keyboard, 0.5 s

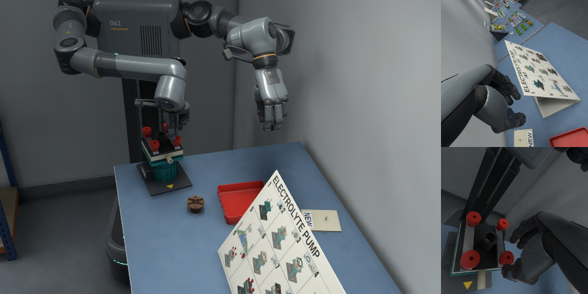R -122 866 1306, 1 100 1, 14 -1 99, 40, tips 17 18 123, 26 75 124, 6 75 124, -13 40 67. L 130 700 1105, 0 100 1, -34 -1 94, 24, tips 17 -26 124, 25 -67 124, 6 -67 124, -13 -41 66. Base. Camera 1066, 1 58 82, 100 -2 0

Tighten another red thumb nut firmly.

R> d2 f2 w1 q6 x1
